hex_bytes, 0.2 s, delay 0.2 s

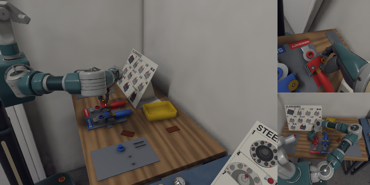R -217 587 1038, 1 100 0, -78 1 62, 23, tips 15 28 124, 24 65 126, 6 66 125, -10 40 65, -22 40 58. Base. Camera 1530, 0 46 89, 100 1 0

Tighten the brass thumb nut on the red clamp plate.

7F48088088058032D8C36800800800800800800800800800800800800800800800800800800
